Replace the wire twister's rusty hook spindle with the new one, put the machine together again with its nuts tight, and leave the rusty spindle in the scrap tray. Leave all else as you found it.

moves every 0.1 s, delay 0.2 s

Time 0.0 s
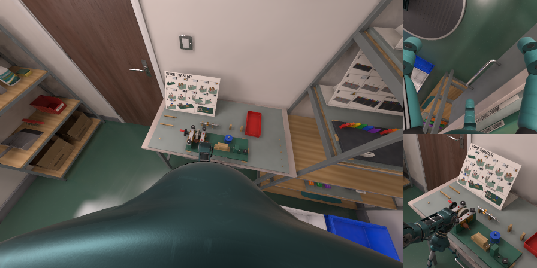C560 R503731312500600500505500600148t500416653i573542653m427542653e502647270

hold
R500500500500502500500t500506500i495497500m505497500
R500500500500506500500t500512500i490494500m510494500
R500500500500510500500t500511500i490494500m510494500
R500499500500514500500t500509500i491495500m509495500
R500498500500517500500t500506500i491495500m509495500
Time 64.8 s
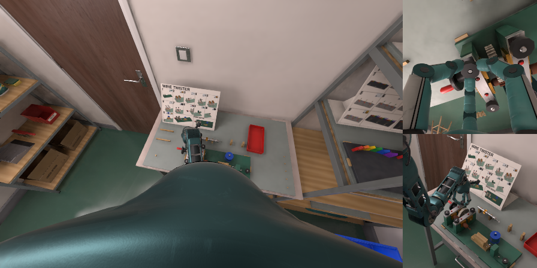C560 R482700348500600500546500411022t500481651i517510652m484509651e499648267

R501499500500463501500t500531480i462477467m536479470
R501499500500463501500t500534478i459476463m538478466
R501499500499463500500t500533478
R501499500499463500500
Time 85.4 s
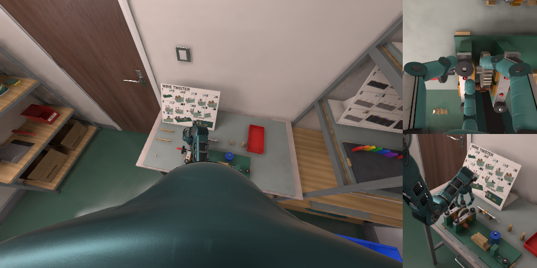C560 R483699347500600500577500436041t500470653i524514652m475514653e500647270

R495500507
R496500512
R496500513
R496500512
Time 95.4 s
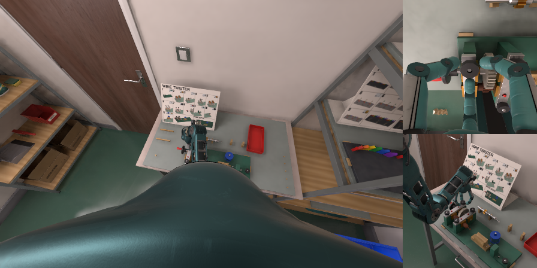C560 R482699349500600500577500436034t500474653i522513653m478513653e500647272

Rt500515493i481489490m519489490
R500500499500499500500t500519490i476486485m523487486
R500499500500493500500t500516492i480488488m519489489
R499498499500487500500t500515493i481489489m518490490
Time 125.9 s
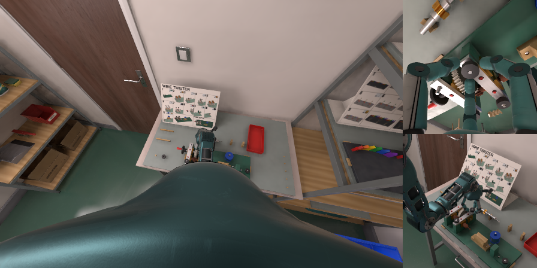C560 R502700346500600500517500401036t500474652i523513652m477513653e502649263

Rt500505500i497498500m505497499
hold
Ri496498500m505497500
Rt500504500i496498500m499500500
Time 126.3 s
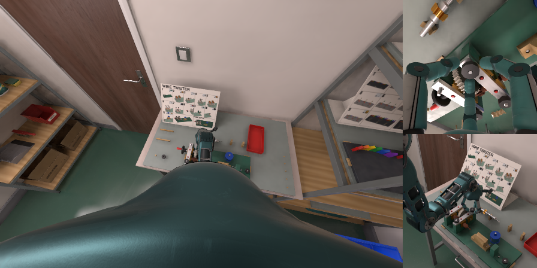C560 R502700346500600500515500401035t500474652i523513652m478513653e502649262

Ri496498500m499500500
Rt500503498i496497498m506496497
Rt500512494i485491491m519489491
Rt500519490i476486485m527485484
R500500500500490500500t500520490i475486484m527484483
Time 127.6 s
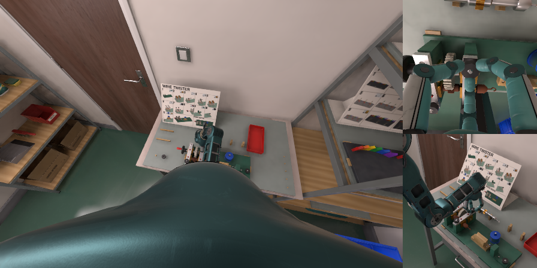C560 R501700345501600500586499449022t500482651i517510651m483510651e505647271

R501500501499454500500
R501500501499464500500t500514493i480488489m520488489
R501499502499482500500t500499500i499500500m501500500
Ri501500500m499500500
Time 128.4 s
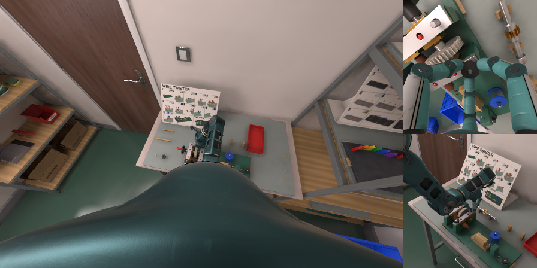C560 R501700345500600500595500530027t500479651i519511652m480511652e507641286

hold
R500501500500512500500
R500501499500534500500
R500500499500549500500m501500500
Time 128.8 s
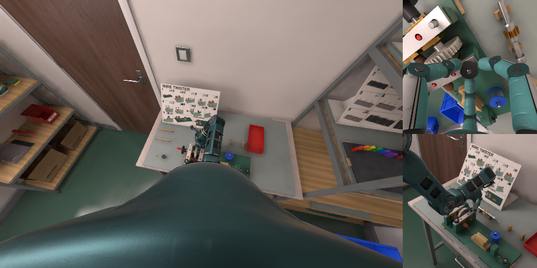C560 R501700345500600500596500528031t500477650i521512651m479512651e507641286

R500499499500554500500
R500500499501554500500t500499502i501501501m499501501
R500500499501554499500t500497502i502501501
R499500499500555499500m498501501
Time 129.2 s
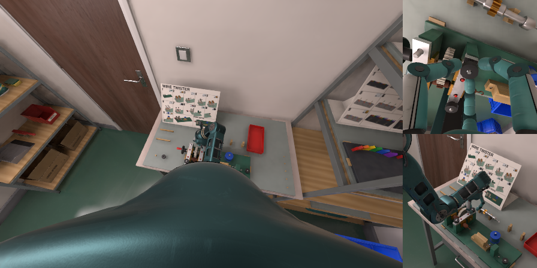C560 R501700346500600499591499458031t500477650i521512651m479512651e506645276

R499500499501555500500
R499500500501544500500t500498500i501501500
R500500500501527499500
R500500500501513499500
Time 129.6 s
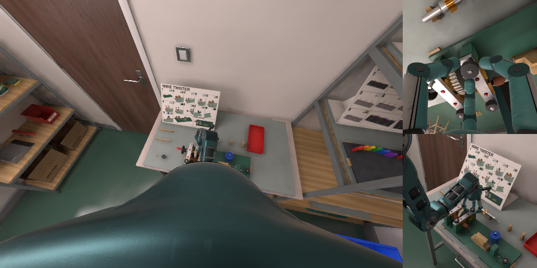C560 R501700345500600499533499406035t500474652i522513652m477513652e503648264

R500500500500505500500
R500500500
hold
Rt500504500i496498500m504498500
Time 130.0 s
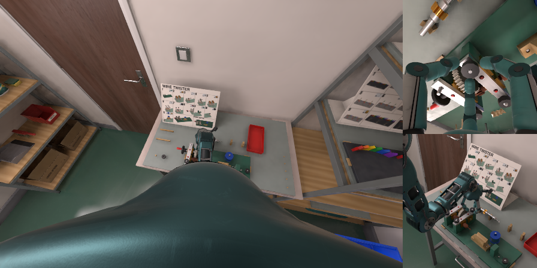C560 R501700345500600500515500401037t500473652i523513652m477513652e502649262

hold
Rt500504500i496498500m504498500
Rt500504500i496498500m504498500
Rt500504500i496498500
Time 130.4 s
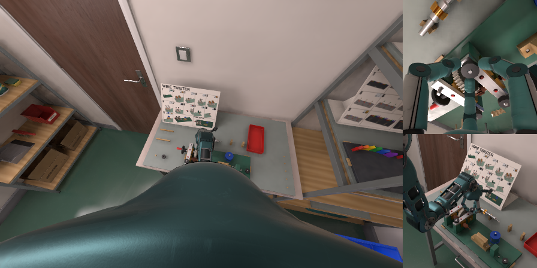C560 R501700345500600500515500401030t500476652i520512652m480512652e502649262

Rt500502499i496498498m504497498
Rt500514493i480489488m520488488
Rt500526485i468481476m533481475
R500500500500490500500t500528483i466480473m535480472
R500499500500472500500t500528482i464479470m536479470
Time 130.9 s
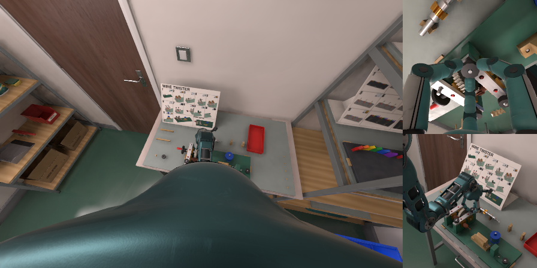C560 R501700345500600499515499401024t500479652i517510652m483510652e502649262

R501499500500458500500m535480471
R501499500500454500500i463478469m536480470
R501499500500454500500t500528482i462478467m537479468
R501499500500454501500t500529481i461478466
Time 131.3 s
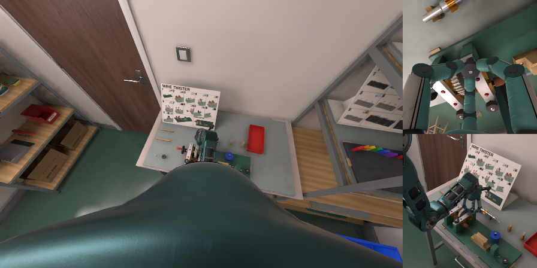C560 R501700345500600499549499413021t500482650i517510651m484509651e503648265

R501499501500453501500m538479467
R501499501500454501500
R501499501500454500500
R501499502499454500500
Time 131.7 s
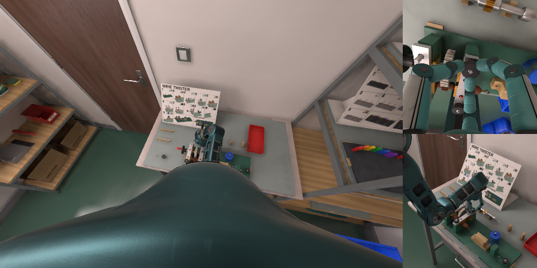C560 R501700345501600500593499464021t500482650i517510651m484509651e506646274

R501499502499464501500
R501499502499482501500
R501499502500495500500
hold
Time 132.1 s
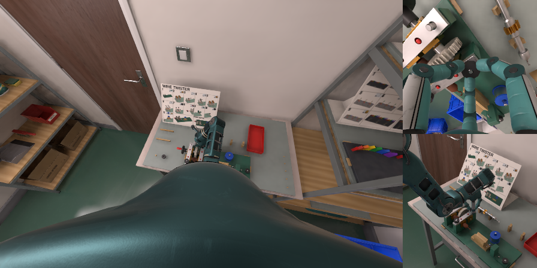C560 R501700345500600500597500526021t500482650i517510651m484509651e507642285

hold
Rt500516492i477487486m522488486
Rt500499500i499500500m501500500
Ri501500500m499500500
Rt500499500i501501500m499500500
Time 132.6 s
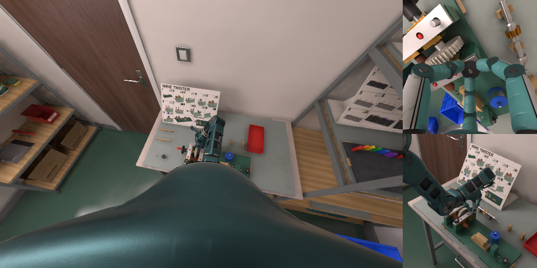C560 R501700345500600500595500530022t500481650i517510651m484509651e507642285

Rt500499499i501501499m499500499
Rt500498499i502501499m499501499
Ri502501500
hold
R500500500500512500500
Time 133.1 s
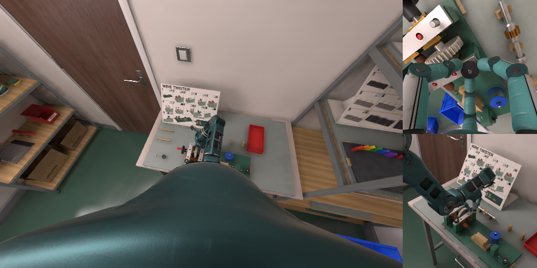C560 R501700345500600500595500530028t500478650i519511651m481511651e507641286

R500500500500534499500
R500501499500549499500
R499500498500554500500
R499500499501555500500t500501500
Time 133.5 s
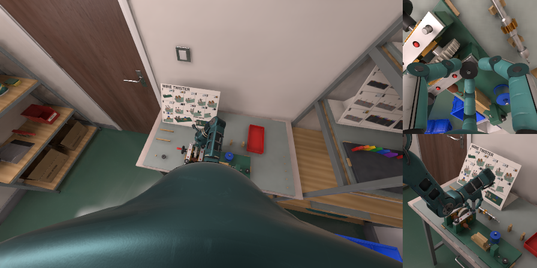C560 R501700345501600500600499507030t500477650i521512651m480512651e507643282

R499500500501554500500
R500501500501554500500
R500501500501555499500t500498502i501501501m498501501
R499500500501545499500
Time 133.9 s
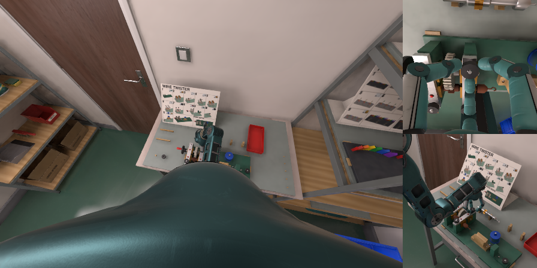C560 R501700346500600499574499433030t500478650i521512651m480512651e504647269

R499499500501527500500t500498501m498501501
R500499499500513500500t500499500i501501500
Rt500498500m498501500
R500500500500501500500i501501500
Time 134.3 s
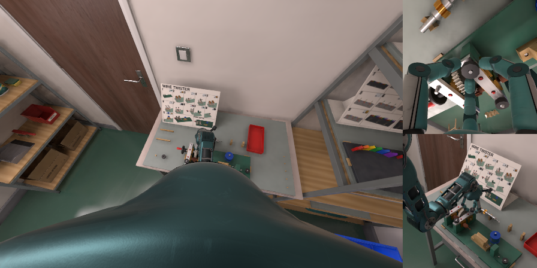C560 R501700346500600500520500402033t500476652i522513652m478512652e502648263

Rm499501500
Rt500503501i496498501m503498501
Ri496498500
Rt500504500i496497500m504498500
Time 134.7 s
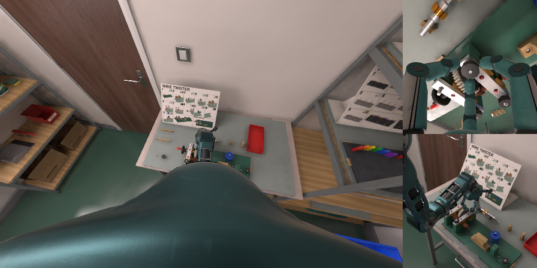C560 R501700345500600500515500401036t500474652i523513652m477513652e502649262

Rt500505500i496498500m505497500
Rt500509496i488493494m512493494
Rt500520490i475485484m525486484
Rt500521489i473484482m526485483
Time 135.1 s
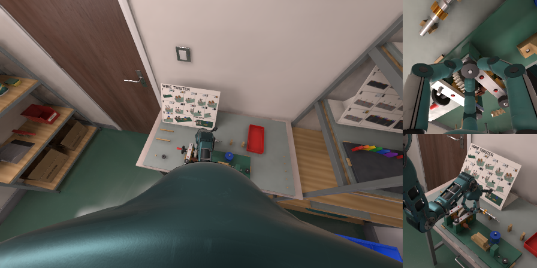C560 R501700345500600500515500401026t500479653i519511653m481511653e502649262

Rt500518490i476486484m523487485
R500499500500490500500t500518491i476486485
R500499499500472500500
R500499499500458500500m523486485
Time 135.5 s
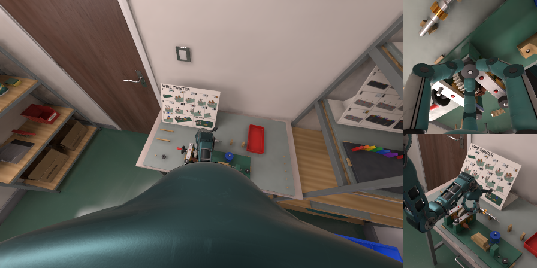C560 R501700345500600500517500401022t500481651i517510652m483510651e502649262

R500499500500454500500t500519490i474485483m525486484
R500499500500454500500t500522488i471483480m528484481
R501499499500454501500t500524486i468482476m531482477
R501499500500454501500t500525485i467481475m532482476
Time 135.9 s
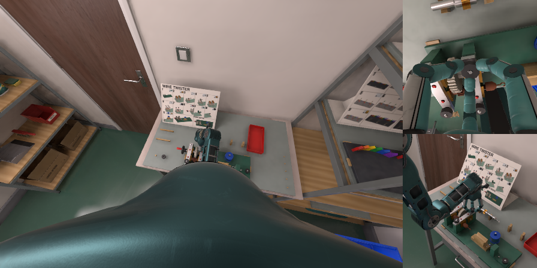C560 R501700345501600500570499428022t500481651i517510652m483510651e504648266

R501499500499454500500
R501499500499454500500i468482476
R501499500500454500500
R501499500500464500500t500513494i482490490m518490490
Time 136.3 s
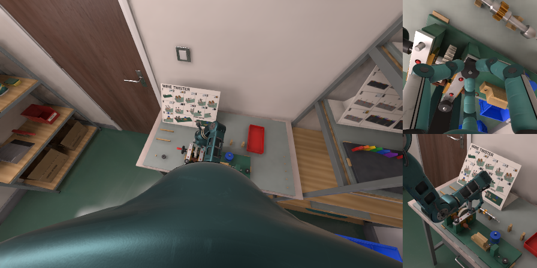C560 R501700345500600500599500489021t500481651i516509651m483510651e507645277

R501499500499483500500t500499500i499500500m501500500
Ri501500500m499500500
Rt500499500i501501500m499501500
Rt500499499i501501499m499501499
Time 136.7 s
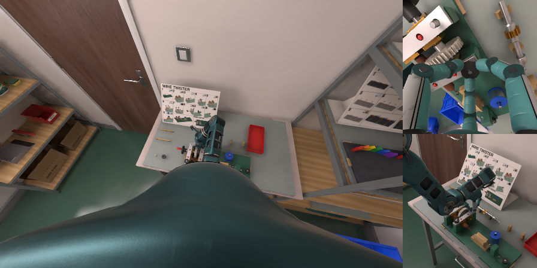C560 R501700345500600500595500530025t500479652i517510652m482511652e507642285

R500500500500500500500t500498499i502501499m498501499
Rt500497500i502501500m498501500
R500500500t500498500i502501500
R501500500500512500500t500498501i503502501m498501501
R501500500500534499500t500498501
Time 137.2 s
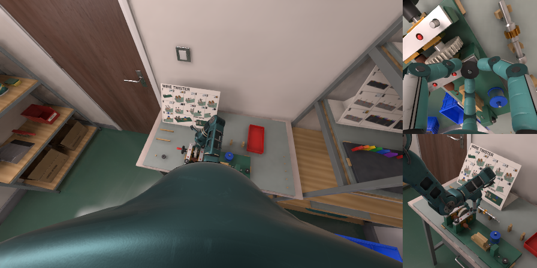C560 R501700345500600500595500530030t500477651i520511651m480512651e507641285

R500500499500549499500m498501501
R499500499501554500500
R500500499501555500500t500499500
R500500499501554500500
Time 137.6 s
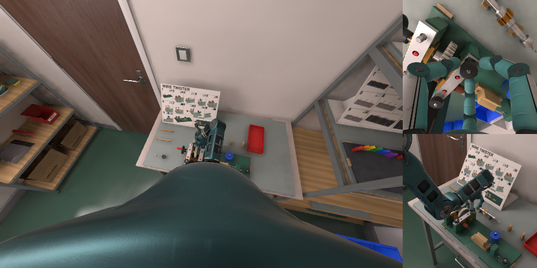C560 R501700345501600499599499487035t500474652i522513652m478513652e507644278

R499500500501554499500
R499500500501554499500
R499500501501545500500
R500500501501528500500
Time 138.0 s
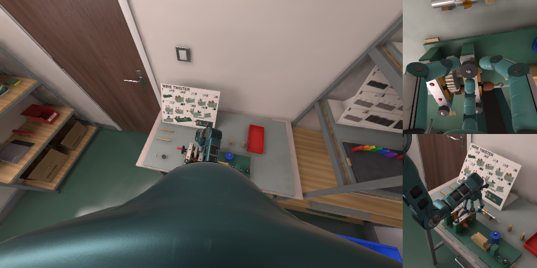C560 R502700345500600499559499419036t500473652i523513652m477513653e503648266

R500500500501513500500
hold
R500500500500501499500
hold
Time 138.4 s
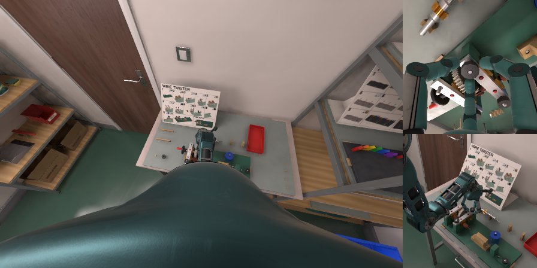C560 R502700346500600500516500401036t500473652i523513652m477513653e502649262

Rt500504500i496498500m505497499
hold
Rt500504500i496498500m505497500
Rt500504500i496498500m503498500
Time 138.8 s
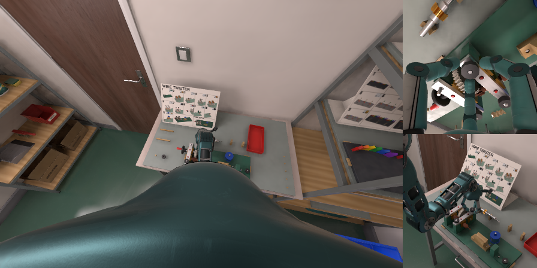C560 R502700345501600500515500401035t500474652i522513652m478513653e502649262

Rt500504500i499500500m499500500
Rt500507497i489494495m511494495
Rt500517491i476486485m525486485
Rt500519489i473484482m528484482
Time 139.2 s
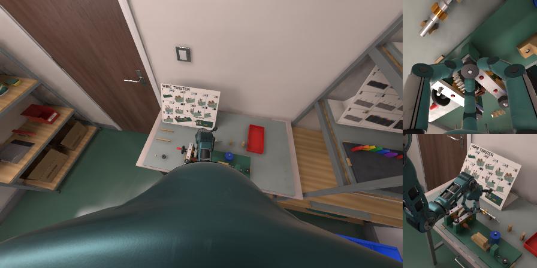C560 R501699346501600500515500401026t500479652i519511653m481511653e502649262

R500499500500490500500t500516491i476487485m524486484
R499499499499471500500m525486484
R499499499499459500500i476486485m525485484
R500499499500455501500t500519490i473485482m528484481
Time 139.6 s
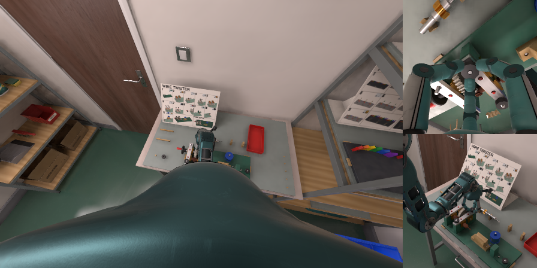C560 R501700345501600500527500404022t500481651i517510652m483510652e502648262

R500499499500454501500t500523487i469482477m532481476
R500499499500454500500t500526485i466481473m535480472
R500499500500454500500t500527483i465480471m537479470
R501500500500454501500t500526484
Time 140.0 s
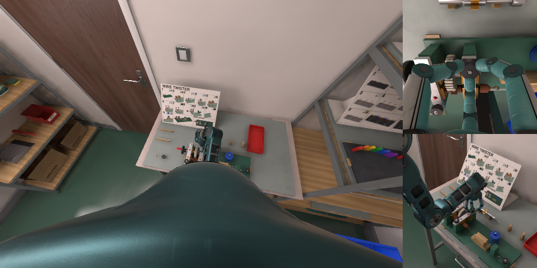C560 R501700345501600500581499441022t500482651i517510651m483510652e504647268

R501500500499454501500i466481473m536479471
R501499500499454500500
R501499500500464500500i465481472m537479470
R501499500500483500500
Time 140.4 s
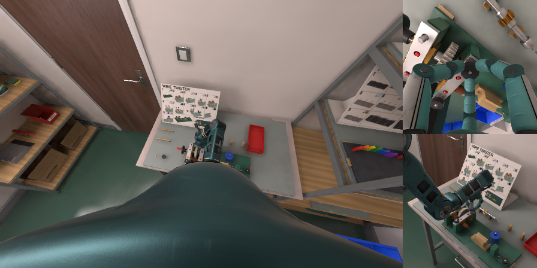C560 R501700345500600500600500506021t500482650i516509651m483510652e507644280

hold
hold
Rt500520489i472485481m530483479
Rt500507497i490494495m511494495
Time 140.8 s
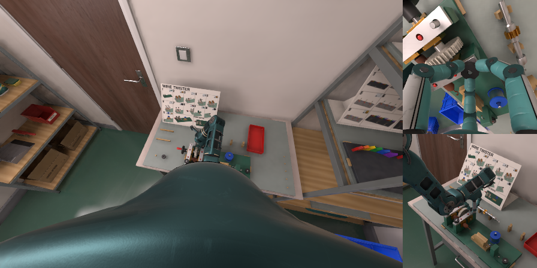C560 R501700345500600500595500530021t500482650i516509651m483510652e507642285

R501499500500500500500t500499500i500500501m500500501
Rt500499500i501500500m499500500
Rt500499499i501501499m499501499
Rt500499499i501501499m499501499
Rt500498499i502501499m498501499
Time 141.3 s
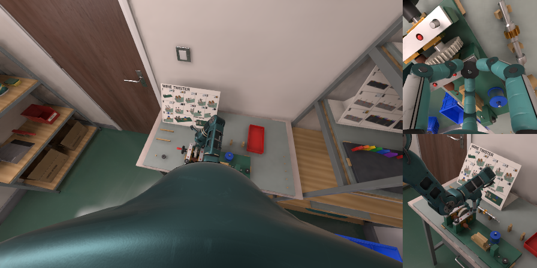C560 R501699345500600500595500530025t500479651i518510652m481511653e507641286

Rt500498500i502501500m498501500
R500500500500504500500
R500500500500522500500i502501501
R500501499500543500500t500498501i502501501m498501501
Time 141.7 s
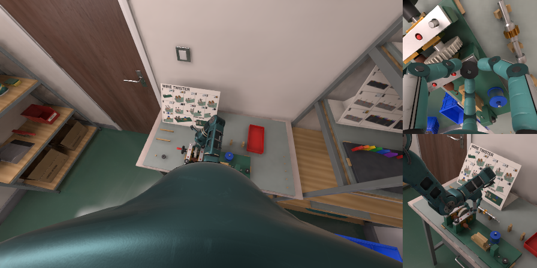C560 R501699345500600500596500529030t500477650i520512651m479512652e507641285

R499500499500553500500t500497502i502501501
R499499499501554500500i502501500
R500499499501554499500t500498501i502501500
R500500499501554499500
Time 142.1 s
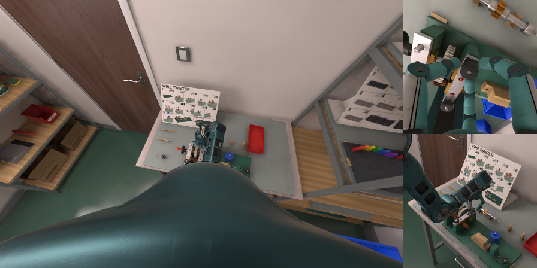C560 R501700345500600499594499467034t500474652i522513652m477513652e506645277

R500501500501554500500
R499501500501551500500
R499500501501537500500
R499499501501520500500
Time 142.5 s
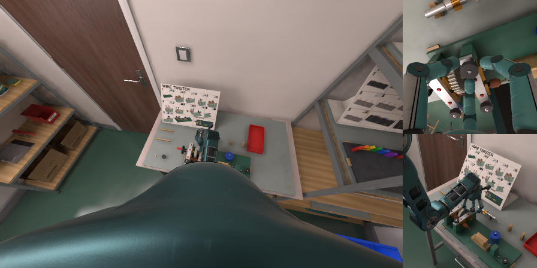C560 R502700345500600499542499409037t500473652i523513652m477513653e503648265

R500499500500508499500
hold
R500500500500500500500
Rt500503500i498499500m503498500
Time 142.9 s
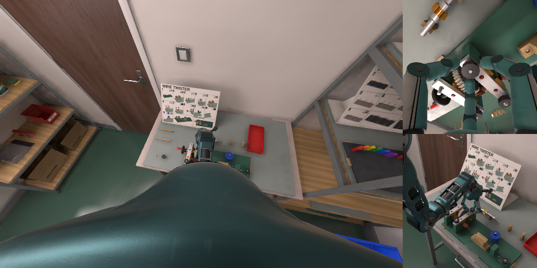C560 R501699346500600500515500401037t500473652i523514652m477513653e502649262

Rt500505500i496498500m505497500
Rt500505500
Rt500505500i496498500m504497500
Ri496498500m501500500
Rt500501500i499500500m502499499
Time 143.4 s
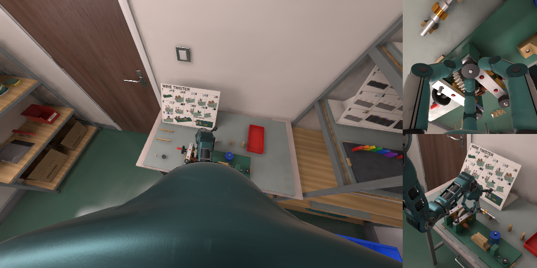C560 R501699346500600500515500401028t500478652i520512652m481511653e502649262

Rt500510495i487493493m514492492
Rt500518490i477487486m525486485
R500500500500497500500t500518490i476486485m525485484
R500499500500481500500t500520489i474485483m528484482
R500499500500464500500t500522487i472484480m530483479
